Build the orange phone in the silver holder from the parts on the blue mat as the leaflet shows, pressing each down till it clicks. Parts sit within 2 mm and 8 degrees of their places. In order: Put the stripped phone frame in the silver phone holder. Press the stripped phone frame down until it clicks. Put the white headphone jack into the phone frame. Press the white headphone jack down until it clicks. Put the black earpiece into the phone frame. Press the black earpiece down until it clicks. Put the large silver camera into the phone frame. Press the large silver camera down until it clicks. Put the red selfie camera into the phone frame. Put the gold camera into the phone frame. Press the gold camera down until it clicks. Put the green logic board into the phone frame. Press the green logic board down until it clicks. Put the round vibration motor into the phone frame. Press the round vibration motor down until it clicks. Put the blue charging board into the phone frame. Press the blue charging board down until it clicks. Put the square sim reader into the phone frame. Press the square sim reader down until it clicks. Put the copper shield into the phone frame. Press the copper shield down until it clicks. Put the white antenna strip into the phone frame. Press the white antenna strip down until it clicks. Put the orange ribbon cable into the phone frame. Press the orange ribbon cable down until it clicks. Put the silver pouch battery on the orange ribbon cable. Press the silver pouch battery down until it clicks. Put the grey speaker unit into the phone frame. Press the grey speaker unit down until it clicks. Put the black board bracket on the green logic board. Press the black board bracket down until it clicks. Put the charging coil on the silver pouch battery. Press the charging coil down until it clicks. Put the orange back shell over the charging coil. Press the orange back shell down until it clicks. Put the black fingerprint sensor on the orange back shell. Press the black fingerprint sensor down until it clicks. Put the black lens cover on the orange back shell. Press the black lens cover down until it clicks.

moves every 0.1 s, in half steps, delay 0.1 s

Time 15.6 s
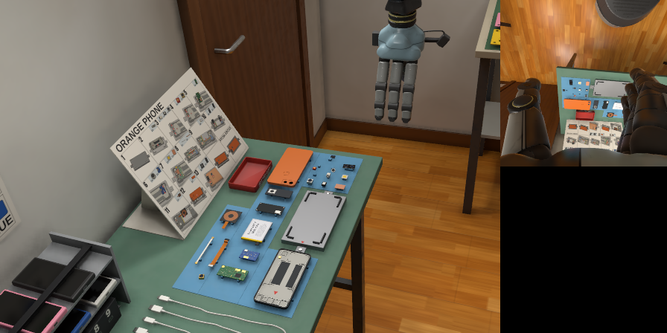C536 R569683562500600500464500407152t500408676i530590678m500590678r470590678e628543493

hold
Ri500503499r500503499
Ri500513494r500513494
Ri500520490r500520490
Ri500528482r500528482
Ri500522485r500522485
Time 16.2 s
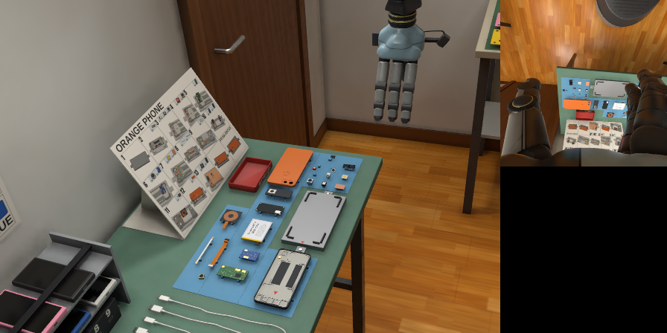C536 R569683562500600500464500407152t500408676i530605672m500590678r470605672e628543493

Ri500515489r500515489
Ri500508494r500508494
hold
hold
R495502494500502500500t500504500m500497500
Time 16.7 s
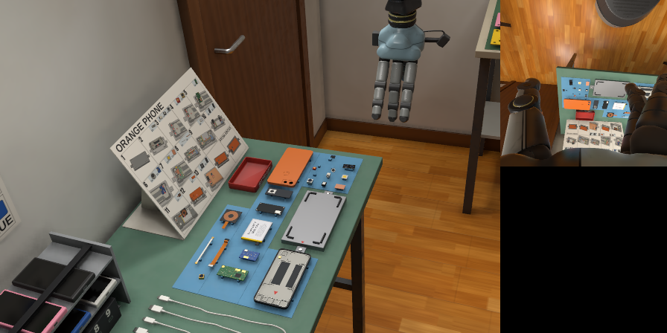C536 R569683561500600500464500407152t500407676i530624657m500590678r470624657e628543493

R484504485500508500500t500507500m500493500
R467508470500516500500t500510500m500490500
R449512454500524500500t500511500m500489500
R430520436500532500500t500510499m500490499
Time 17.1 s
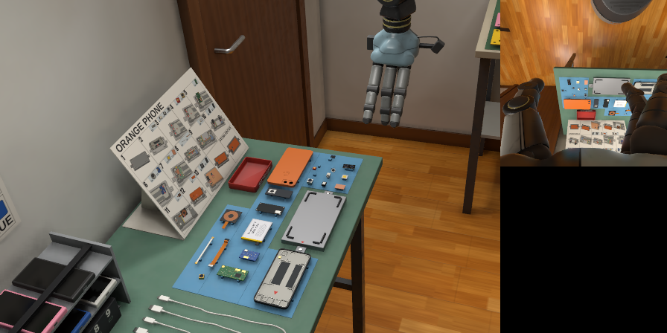C536 R564685557500600500456500410142t500416676i530625657m500581679r470625657e626542492

R418528423500540500500t500508499m500490499
R413534414500544500500t500507499m500490499
R411534413500544500500t500506500m500489500
R414538416500544500500t500507500m500489500
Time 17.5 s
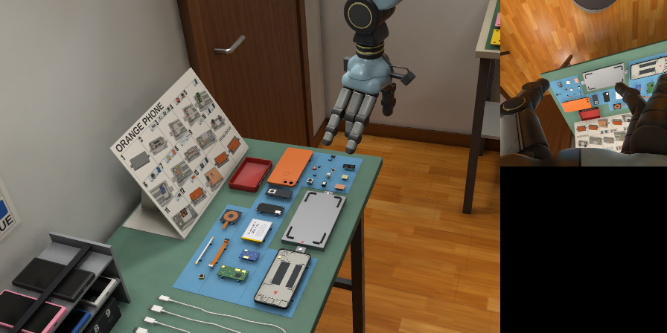C536 R546691540500600500431500428120t500426676i530625657m500568678r470625657e614543488

R418544420500544500500t500507500m500494500
R418548423500542500500t500508500m500494500
R418550423501542501500t500509500
R418554423500542503500t500504500m500498500
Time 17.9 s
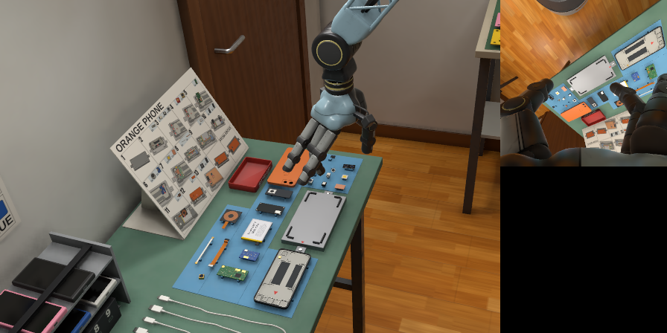C536 R528701523501600500411501454103t500433676i530625657m500560678r470625657e598546485

R419558425499542501500t500502500i500498501m500490500r500498501
R421564429500542500500t500498500i500499500m500499500r500499500
R422572428501544501500t500502500i500501499r500500499
R425578428501544501500t500505500i500502499r500502499
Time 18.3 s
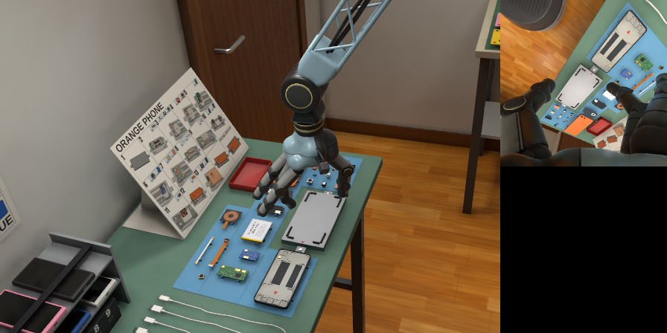C536 R510714507501600500401501486096t500435676i530623658m500554678r470623658e579553481

R428582431501544501500
R435582438501542501500
R447572451500536503500
R463556466500526503500
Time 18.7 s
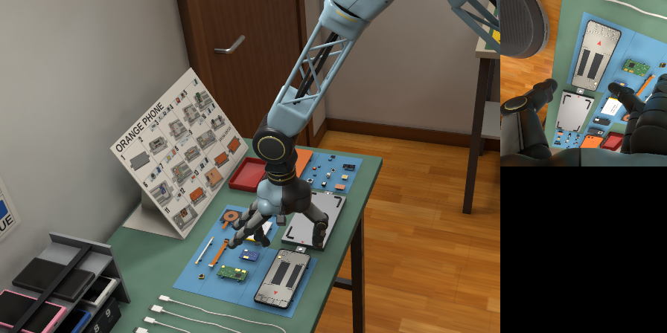C536 R495732492501600500402501519094t500440676i530625657m500557678r470625657e558566473

R478540479500514503500
R486526488501506501500
R496512496501502501500
R500502500
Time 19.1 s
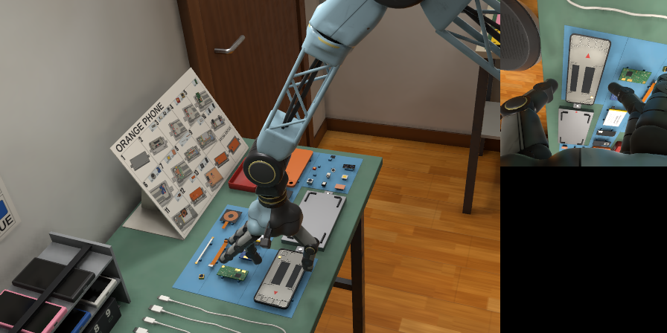C536 R490740488501600500404501529093t500440676i530625657m500557678r470624658e549573469

hold
hold
R497516497
R494532497
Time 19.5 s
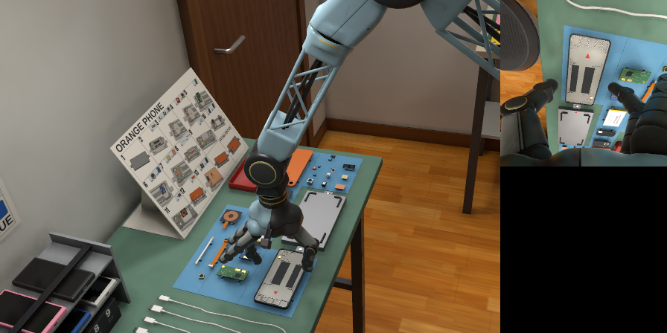C536 R490740488500600500404500529093t500440676i530625657m500557678r470624658e549573469

R496544498
R499544499
R499530499
R500516500
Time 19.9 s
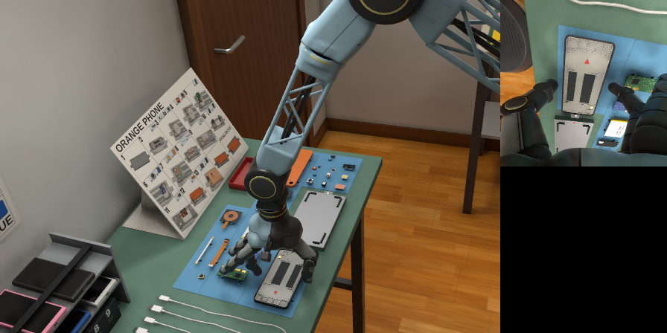C536 R489749488501600500404500529093t500440676i530625657m500557678r470624658e545579470

R500508500
R501506499
hold
R500500500
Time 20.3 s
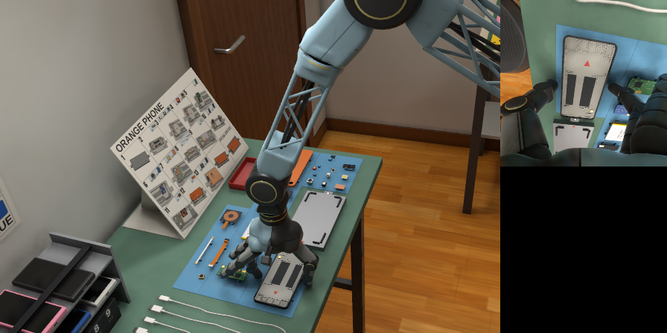C536 R489751487500600500404500529093t500440676i530625657m500557678r470624658e543581470

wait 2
Rt500501500m500498500
Rt500504500m500495500
hold
Rt500504500m500494500
Rt500503500m500495500
Rm500495500
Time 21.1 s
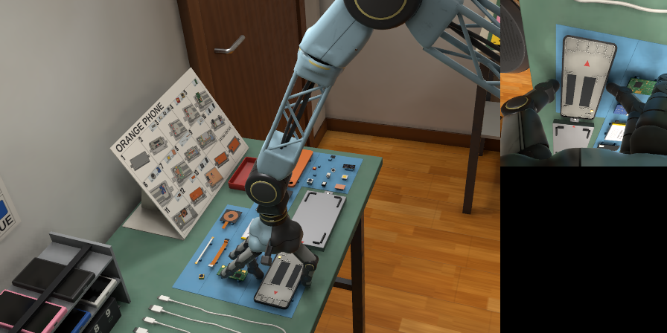C536 R489751487500600500404500529084t500444676i530625657m500551678r470624658e543581470

Rt500504500m500495499
Rt500505500m500500501
Rt500500499
Rt500502500i500499501m500495500
Rt500505500i500496503m500489499r500497503
Rt500508500i500492507m500486498r500492506
Ri500492506r500490508
Rt500509499i500492506m500487498
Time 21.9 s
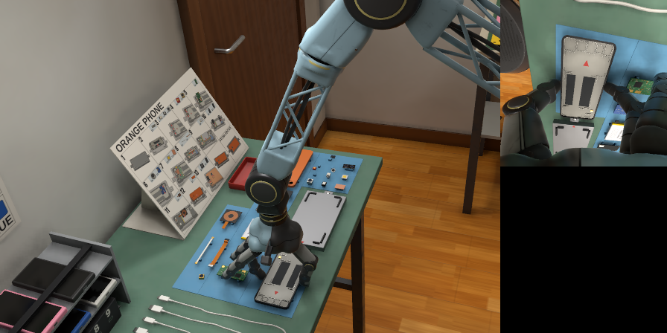C536 R489751487500600500404500529078t500446676i530620661m500547678r470619662e543581470

R501498501i500492506r500492506
R501490501i500492505m500487499r500492505
R504478504i500492505r500492505
R513464523i500492505r500492505
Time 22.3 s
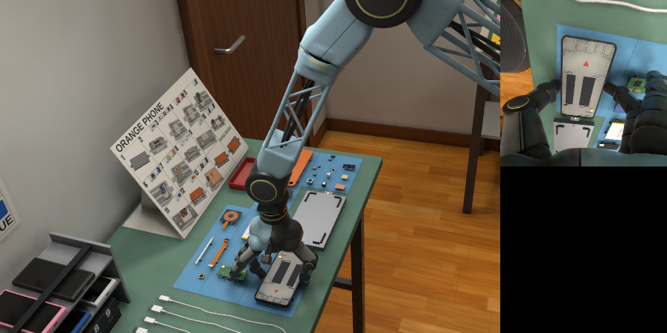C536 R489750488500600500404500529077t500447676i530610668m500547678r470609669e544581470

R524458549i500492505r500492505
R538466582i500492505r500493504
R548478605
R552492615497502500500
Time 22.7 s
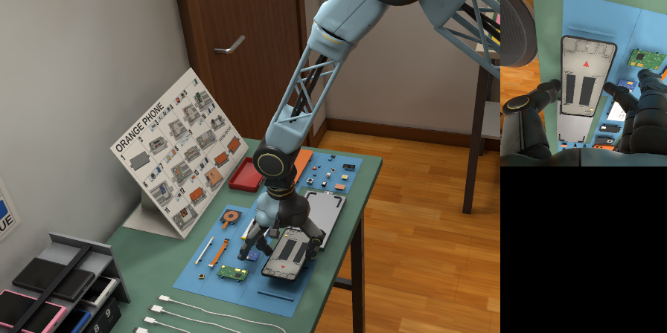C536 R496742501500600501404500529077t500447676i530601674m500547678r470600674e551575476

R551498617r500498501
R551504614
R548510605
R539520581
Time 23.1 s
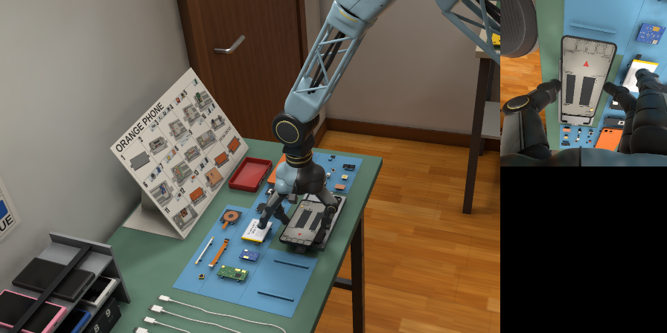C536 R507742526500600499404500529077t500447676i530599675m500547678r470599675e560576492

R527526556
R513522529503500500500
R505516509
R500508500
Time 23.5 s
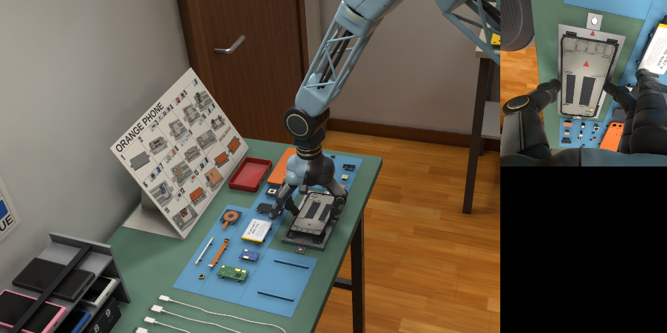C536 R512747536500600499404500529077t500447676i530599675m500547678r470598675e564580501

R499506499
hold
R500500500
hold
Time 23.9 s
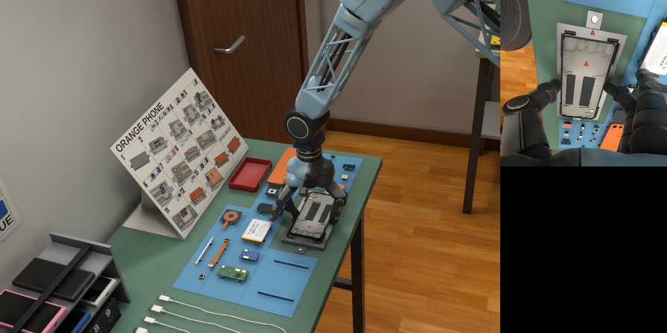C536 R512748536500600500404500529077t500447676i530599675m500547678r470598675e563581501

hold
R497500500
R497500500500502500500
R497500500
hold
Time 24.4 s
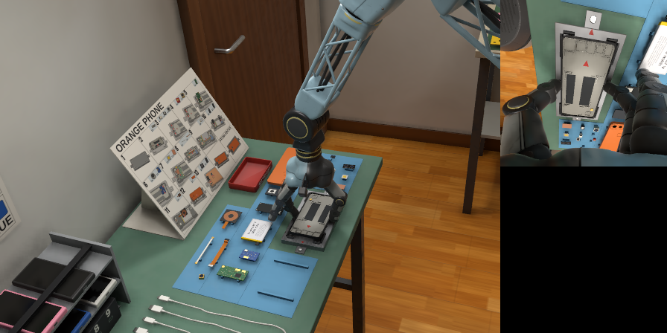C536 R511748536500600500405500530077t500447676i530599675m500547678r470598675e562581501

hold
Rt500506500m500490499r500499500
Rt500502500m500497500
Rt500499500m500501500r500501500
Rr500501500
Rt500499500m500501500
Rm500501500
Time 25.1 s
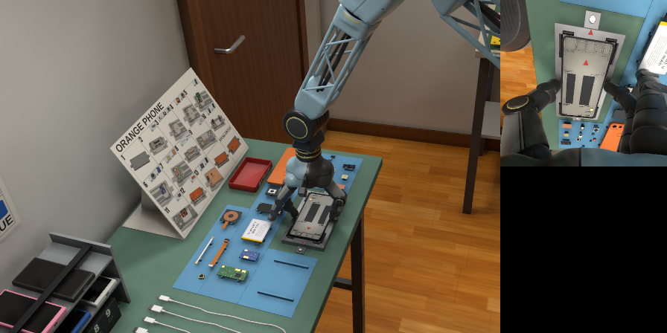C536 R511748536500600500405500530079t500446676i530599675m500548678r470599675e562581501

Rt500497500m500504500
Rt500493500i500509495m500510500r500508495
Rt500490500i500515491m500513500r500514491
Ri500519487m500514499r500520487
Rt500495500i500516488m500507500r500516489
Rm500502500r500512490
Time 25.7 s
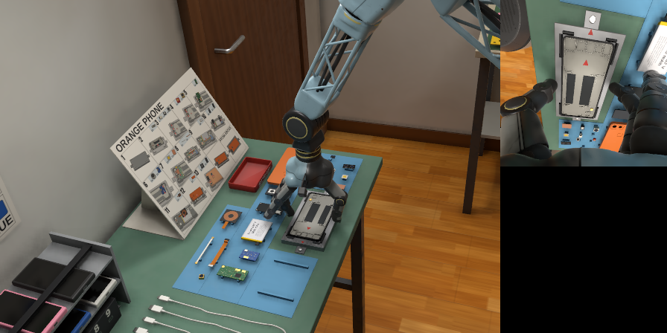C536 R511748536500600500405500530099t500438676i530611668m500560678r470611668e562581501

R500498500i500508494m500499500r500507494
R500486500500500503500m500498500
R497476500501500504500
R477480510503500506500i500501499r500501499
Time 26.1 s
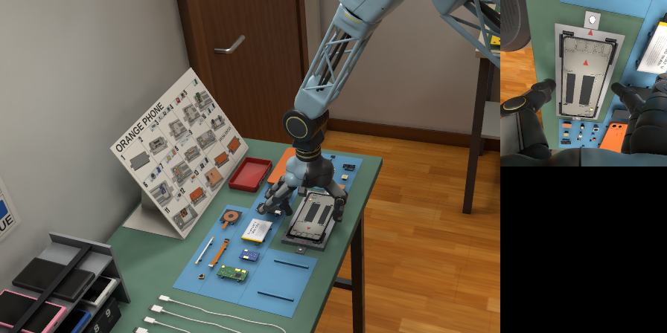C536 R511747536499600500405499530103t500437676i530624658m500562678r470623658e563581501

R448492521503500506500
R435502527501500504500
R438502527501500504500
R462506518501500504500
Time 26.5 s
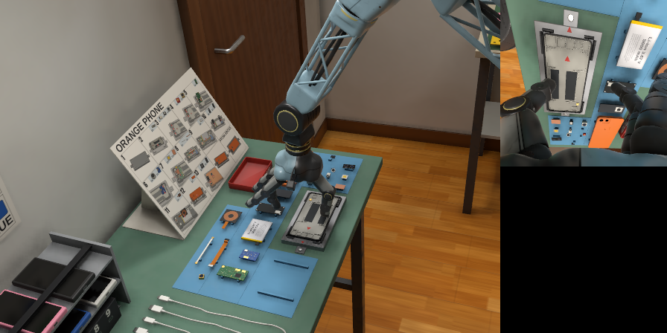C536 R502745540496600501405495530102t500436676i530623659m500562678r470624657e562582501

R487512507
R500516500
R501514499
R501514499
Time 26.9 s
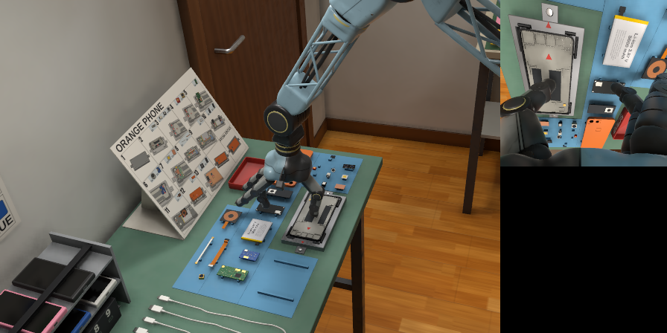C536 R497746543494600502405494530102t500436676i530623659m500562678r470624657e560586503

hold
hold
hold
R506502503501506504500t500504500m500496500
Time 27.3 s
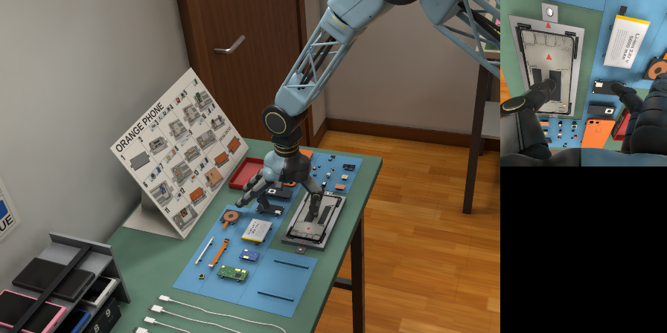C536 R497747543496600502405495530102t500436676i530623659m500562678r470624657e559587502

R512494510501512504500t500507500m500493500
R520488525500530503500t500510500m500490500
R528486539500548500500t500510500m500489500
R536492551497564497500t500508500m500488496
